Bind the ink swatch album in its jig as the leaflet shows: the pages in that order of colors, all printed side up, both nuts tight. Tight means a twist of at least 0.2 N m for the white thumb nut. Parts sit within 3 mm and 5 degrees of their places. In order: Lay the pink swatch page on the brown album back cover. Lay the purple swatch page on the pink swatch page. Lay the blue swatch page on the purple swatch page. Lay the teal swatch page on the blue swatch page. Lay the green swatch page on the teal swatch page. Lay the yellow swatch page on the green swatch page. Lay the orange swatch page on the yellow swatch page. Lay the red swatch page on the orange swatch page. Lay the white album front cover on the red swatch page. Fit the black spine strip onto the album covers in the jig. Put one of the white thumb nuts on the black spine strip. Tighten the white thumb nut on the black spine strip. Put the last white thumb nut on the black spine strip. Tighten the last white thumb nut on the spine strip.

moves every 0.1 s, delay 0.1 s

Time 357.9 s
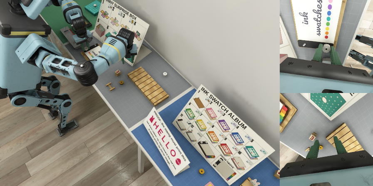C558 R478769473500600500599500514046e432717411 L405784515500600501414501449024e360727578

L500503500500541500500
L500503500500549501500
L500503500500549501500
L500503500500550500500
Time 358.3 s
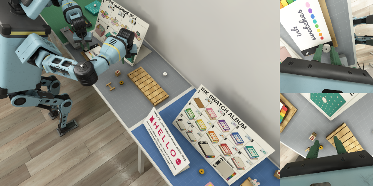C558 R478769473500600500599500514046e432717411 L405784515500600500400500502024e360727578

L500502500500550500500
L500502500500549500500
L500502500500549500500
L500502500500549500500
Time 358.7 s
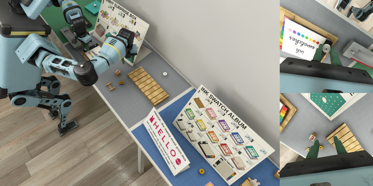C558 R478769473500600500599500514046e432717411 L405784515501600500427500568024e360728578

L500502500500550500500
L500502500500549500500
L500502500500549500500
L500502500500550500500
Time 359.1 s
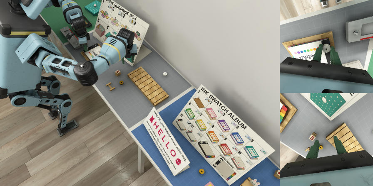C558 R478769473500600500599500514046e432717411 L405784515501600500490500599024e360729578

L500502500500550500500
L500502500500550500500
L500502500500547500500
L500502500500530500500
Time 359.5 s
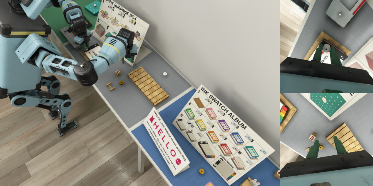C558 R478769473500600500599500514046e432717411 L405784515500600499558500581024e360729578

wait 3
L500501500
L500500500
L500499500
L500498500
hold
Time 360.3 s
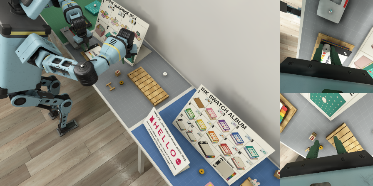C558 R478769473500600500599500514046e432717411 L405784515500600500571500570024e360730578

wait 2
L500500500
L500501500
hold
L500501500
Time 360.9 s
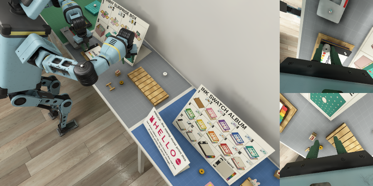C558 R478769473500600500599500514046e432717411 L405784515500600499572500570024e360730578

hold
hold
L500500500501500500514
L500500500501500500513
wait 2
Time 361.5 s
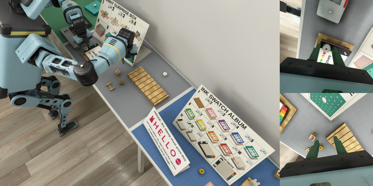C558 R478769473500600500599500514046e432717411 L405784515500600500572500570037e360729578

L500500500500488500500
L500500500500466500500
L500500500499450500500
L500500500499446500500e500496500
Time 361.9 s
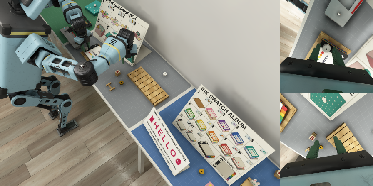C558 R478769473500600500599500514046e432717411 L405784515500600500545500589037e360729578

L500500500500445500500
L500500500500444500500
L500501500500444500500
L500500500500444500500
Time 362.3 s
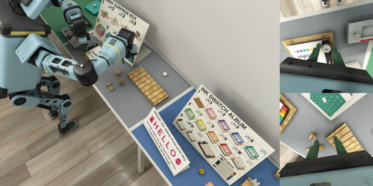C558 R478769473500600500599500514046e432717411 L405784515500600500466500594037e360728578

L500500500500445500500
L500500500500445500500
L500500500500445500500
L500500500500445500500
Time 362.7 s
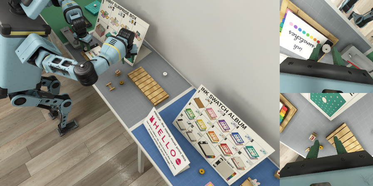C558 R478769473500600500599500514046e432717411 L405784515500600501408500539037e360728577

L500500500500444500500
L500500500500444499500
L500500500500445499500
L500500500500444500500e499494501
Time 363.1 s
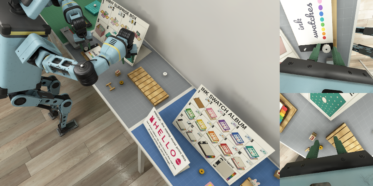C558 R478769473500600500599500514046e432717411 L405784515500600501409500459037e360727577

L500500500500445500500
L500500500500444500500
L500499500500444500500
L500500500500444500500
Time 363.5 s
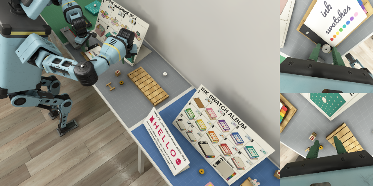C558 R478769473500600500599500514046e432717411 L405784515500600500468500405037e360725577

L500500500500444500500
L500500500500444500500
L500500500500445500500
L499500500500445500500
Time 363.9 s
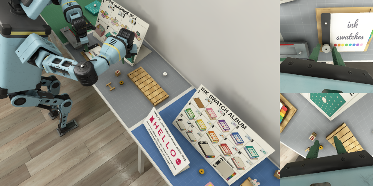C558 R478769473500600500599500514046e432717411 L405784515500600500548500412037e360724577

L499500500500444500500
L500500500500445500500
L500500500500445500500
L500500500500444500500
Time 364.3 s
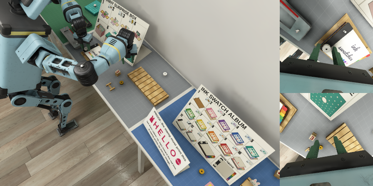C558 R478769473500600500599500514046e432717411 L405784515500600500597500475037e360722577

L500500500500456500500
L501500500500479500500
hold
L500500500
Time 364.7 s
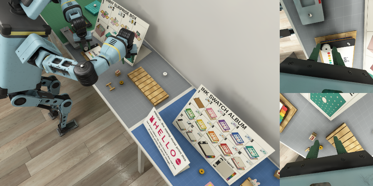C558 R478769473500600500599500514046e432717411 L405784515500600500597500525037e360721577

hold
L500500500500500500496
hold
L500500500500500500496
hold
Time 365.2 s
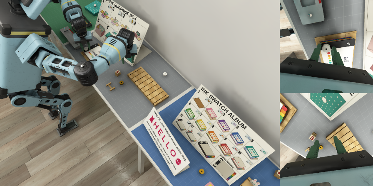C558 R478769473500600500599500514046e432717411 L405784515500600500597500525033e360721577

L500500500500500500496
hold
L500500500500500500496
hold
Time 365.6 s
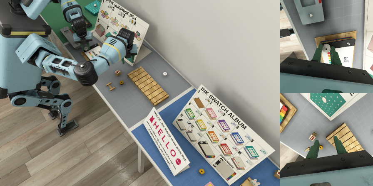C558 R478769473500600500599500514046e432717411 L405784515500600500597500525025e360721577

L500500500500500500496
hold
L500500500500512500500
L500500500500534500500
L500500500500550500500
